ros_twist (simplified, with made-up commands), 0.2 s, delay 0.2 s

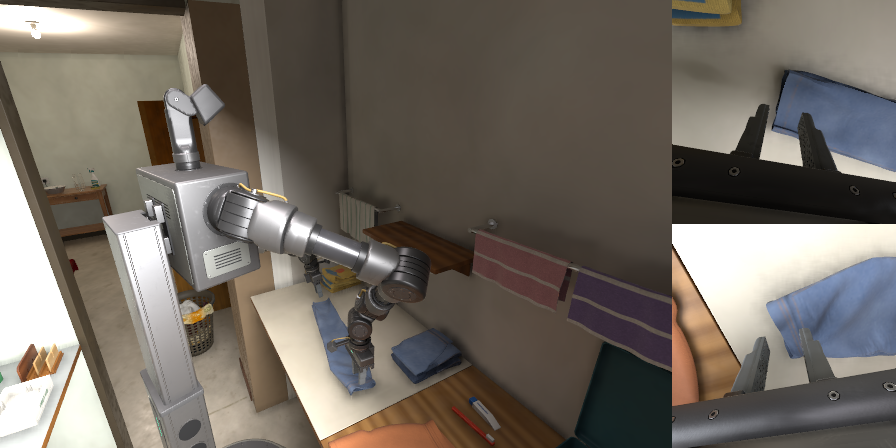R 338 -330 76, 3 8 -100, 34 94 9, 34. L 579 162 68, 16 -8 -98, -36 -93 2, 33. Base. Camera -247 -925 874, 62 71 -33, 74 -67 -5

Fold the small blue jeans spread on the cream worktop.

right_twist: {linear: {x: 0.002, y: 0.019, z: -0.046}, angular: {x: 0.00, y: 0.00, z: 0.14}}
right_gripper: {position: 0.039}
left_twist: {linear: {x: 0.008, y: -0.012, z: -0.040}, angular: {x: -0.06, y: 0.11, z: -0.05}}
left_gripper: {position: 0.033}
cmd_vel: {linear: {x: 0.000, y: 0.000}, angular: {z: 0.00}}
